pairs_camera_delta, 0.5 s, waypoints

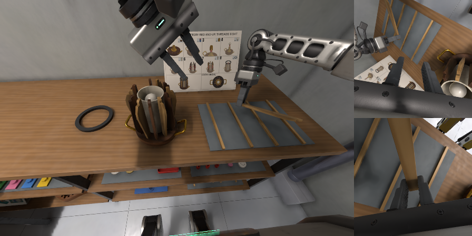R 255 -61 479, -9 90 43, -69 26 -68, 20. L 28 -117 271, 57 39 72, -75 59 28, 36. Base. Head -5 48. Camera 424, 0 -67 -74

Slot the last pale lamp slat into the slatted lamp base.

R: position x=-27 y=+6 z=-21 rotation rx=-9.5 ry=+14.4 rz=+13.5 grip=-20 | L: position x=+2 y=+0 z=+0 rotation rx=+0.2 ry=+0.1 rz=-0.5 | base forward=+0 left=+0 turn_left=+0.0
